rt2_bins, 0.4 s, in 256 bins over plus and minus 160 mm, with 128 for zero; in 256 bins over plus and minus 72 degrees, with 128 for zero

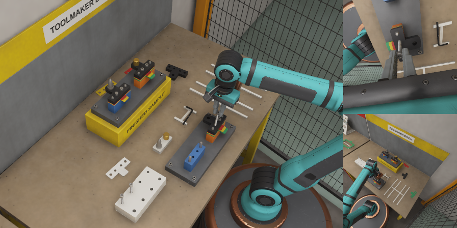R 330 37 169, 0 0 -100, 99 -15 0, 12. Camera 147 1043 1292, 22 -62 -76, -91 -41 7

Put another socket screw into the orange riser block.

0 128 128 124 128 128 128 255
